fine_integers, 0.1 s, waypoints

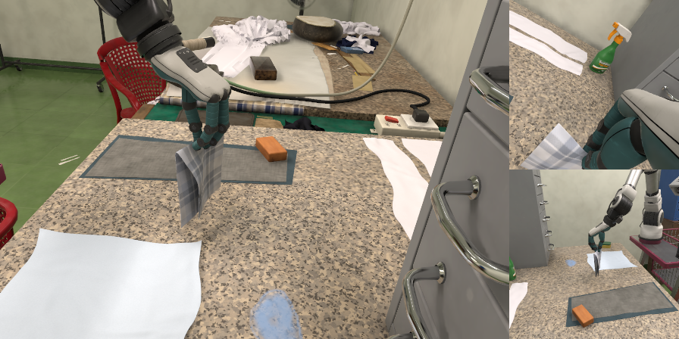R 736 223 160, 0 0 -100, 96 -29 0, 0, tips 15 37 125, 20 49 125, 7 52 126, -12 47 122. Camera 836 -344 434, -3 87 -50, 100 7 6
73624,22320,16047,-25185,-18745,-4,0,1488,3733,12546,2041,4935,12531,675,5242,12626,-1249,4740,12205

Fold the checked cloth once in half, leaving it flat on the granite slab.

73622,22314,16050,-25186,-18742,-5,0,1951,7633,10558,1896,2778,11476,473,4077,11989,-1246,4822,12199
